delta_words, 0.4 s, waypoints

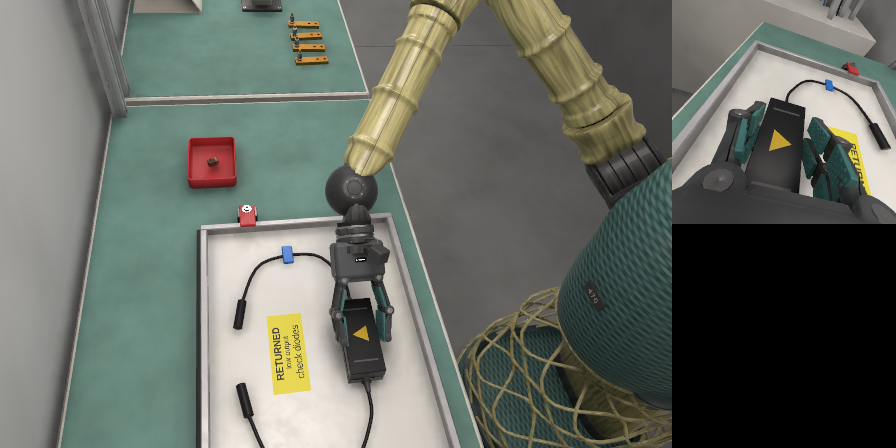R 113 751 384, 13 59 -80, -99 0 -16, 57. Camera 804, 7 78 63, 100 -9 0

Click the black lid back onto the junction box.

R down 13 close 10
